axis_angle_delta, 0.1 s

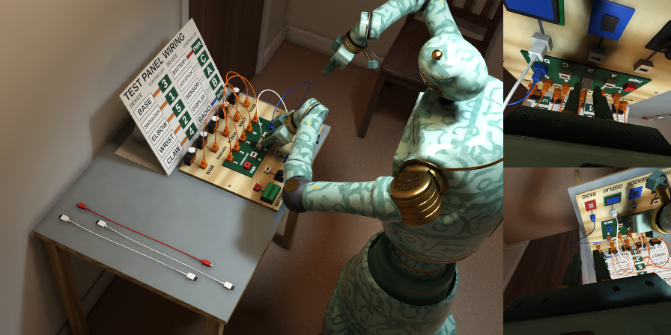R 459 -242 253, 41 0 -91, 1 100 1, 23. L 558 -52 63, 59 1 -81, 0 100 1, 23. Base. Camera 177 1194 1433, 21 -62 -76, -91 -41 9

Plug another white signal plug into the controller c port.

right position: 0.0 0.0 0.0
left position: -1.3 -0.1 4.4; rotation: 0.07 -0.98 -0.20 1.5
base: 0.0 0.0 0.0
